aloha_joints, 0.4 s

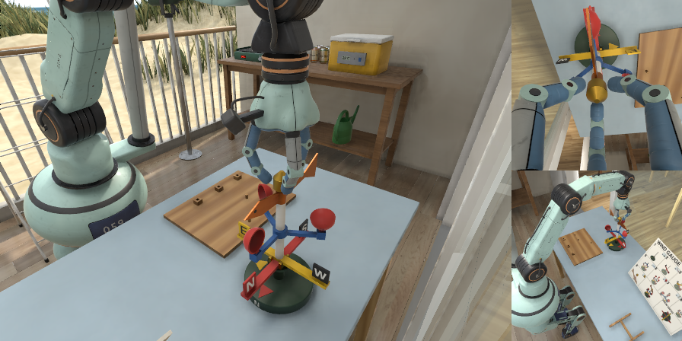R joints -8 24 65 -2 79 -133, 552 76 1007, 0 0 -100, -78 62 0, 31, tips 0 -24 146, 20 12 147, -20 12 146. Torso joints 155. Base. Camera 758 -238 1240, -55 66 -51, 78 63 -2
[-0.144, 0.420, 1.141, -0.032, 1.383, -2.325, 0.22, 0.000, -0.024, 0.146, 0.020, 0.012, 0.147, -0.020, 0.012, 0.146, 0.155, 0.000, 0.000, 0.000]

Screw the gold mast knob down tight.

[-0.145, 0.419, 1.143, -0.031, 1.382, -2.920, 0.22, 0.000, -0.023, 0.146, 0.021, 0.012, 0.147, -0.020, 0.012, 0.146, 0.155, 0.000, 0.000, 0.000]
